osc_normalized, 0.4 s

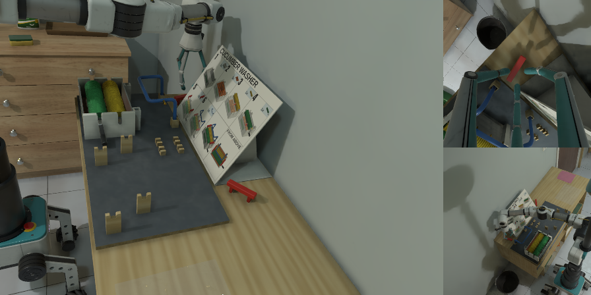R 695 51 83, 0 0 -100, 26 -97 0, 39, tips 0 -26 200, 23 13 199, -22 13 199. Base. Camera 245 -1051 635, 42 71 -57, 90 -41 16

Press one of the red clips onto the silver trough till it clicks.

[-0.009, -0.006, -0.225, -0.011, -0.013, -0.012, 0.55, 0.000, 0.000, 0.000, 0.000, 0.000, 0.000, 0.000, 0.000, 0.000, 0.000, 0.000, 0.000]
